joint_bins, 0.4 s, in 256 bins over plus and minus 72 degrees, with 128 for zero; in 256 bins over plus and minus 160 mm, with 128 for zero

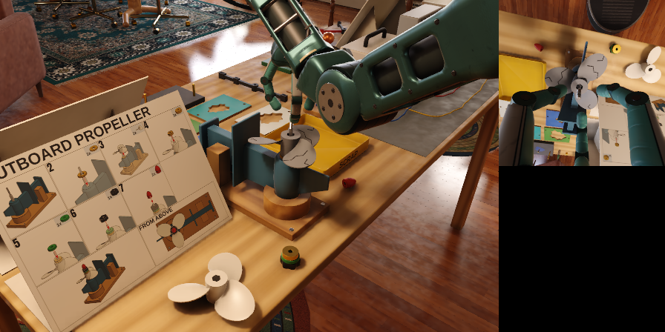R joints 29 43 75 -44 -111 -109, 488 -307 265, -1 0 -100, 48 88 0, 54, tips 0 -35 152, 30 18 152, -30 18 152. Torso joints 798. Base. Camera 125 440 674, 44 -71 -55, -85 -53 0

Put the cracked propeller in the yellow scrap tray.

128 127 114 131 139 140 93 128 128 128 128 128 128 128 128 128 128 128 128 128
